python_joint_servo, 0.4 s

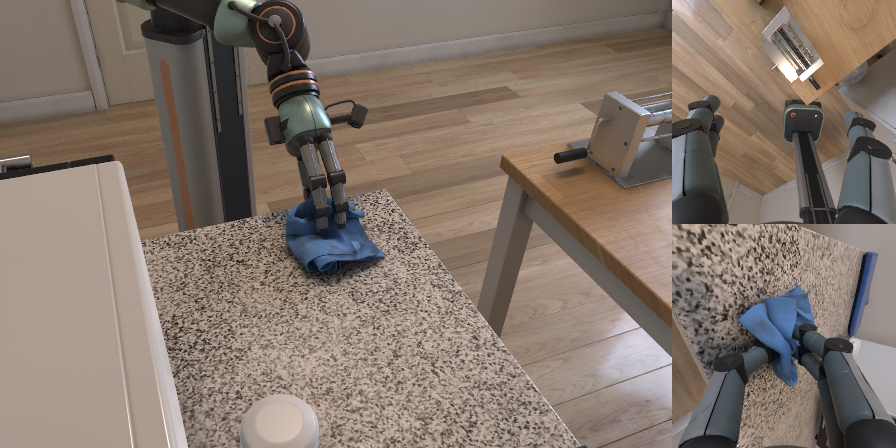R joints -33 10 109 -38 -50 71, 348 -404 27, 53 -53 -67, 47 -48 74, 0, tips 0 -8 147, 12 6 147, -12 6 149. L joints 57 0 58 0 -115 90, 656 238 291, 0 0 -100, 0 -100 0, 126, tips 0 75 145, 12 -74 147, -12 -74 147. Torso joints 920. Camera 580 -924 474, -31 72 -63, 91 41 2
right.servo_j([-0.574, 0.177, 1.910, -0.655, -0.878, 1.239])
right.gripper.move(0.000)
right.move_thumb(0.000, -0.008, 0.147)
right.move_index(0.012, 0.006, 0.147)
right.move_middle(-0.012, 0.006, 0.149)
left.servo_j([0.998, -0.001, 1.009, -0.002, -2.007, 1.571])
left.gripper.move(0.126)
left.move_thumb(0.000, 0.075, 0.145)
left.move_index(0.012, -0.074, 0.147)
left.move_middle(-0.012, -0.074, 0.147)
torso.move(0.920)

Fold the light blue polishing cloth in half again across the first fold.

right.servo_j([-0.573, 0.183, 1.908, -0.650, -0.878, 1.241])
right.move_thumb(0.000, 0.007, 0.140)
right.move_index(0.012, -0.005, 0.142)
right.move_middle(-0.012, -0.008, 0.142)
